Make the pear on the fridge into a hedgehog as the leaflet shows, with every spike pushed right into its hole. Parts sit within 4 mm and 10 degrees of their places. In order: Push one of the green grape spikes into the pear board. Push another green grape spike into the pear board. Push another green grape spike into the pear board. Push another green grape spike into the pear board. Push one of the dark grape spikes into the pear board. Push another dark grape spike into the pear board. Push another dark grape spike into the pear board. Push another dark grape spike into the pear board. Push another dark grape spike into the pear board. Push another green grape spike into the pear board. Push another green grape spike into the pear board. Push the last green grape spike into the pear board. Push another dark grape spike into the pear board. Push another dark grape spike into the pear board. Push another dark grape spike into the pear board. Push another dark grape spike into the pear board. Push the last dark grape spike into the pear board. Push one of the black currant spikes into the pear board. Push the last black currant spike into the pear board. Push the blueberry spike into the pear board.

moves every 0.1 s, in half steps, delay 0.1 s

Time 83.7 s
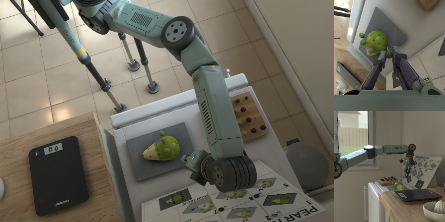C570 R504686275466591523578541453016e502637348

R459516484518486495500
R470516495516488495500
R478516505512490495500
R485514511
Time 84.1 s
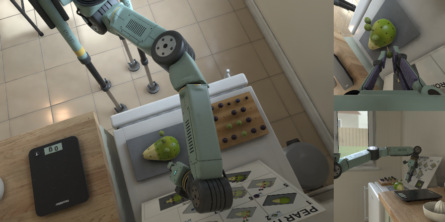C570 R495690272467589532584543467016e496640340

R493508512502498500500
R498504508
hold
hold
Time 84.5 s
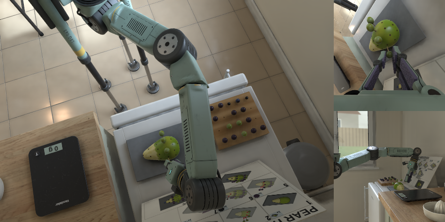C570 R493692274468588534586543471016e498639342

hold
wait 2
R502500500502502500500
R502500500502502498500
R500500500502504498500
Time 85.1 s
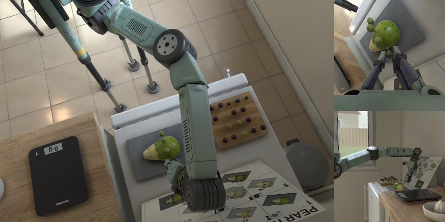C570 R493692274468588535585543470016e497640342

R500498500502504498500
R502498500502504498500
R502500502502502498500
R500502502
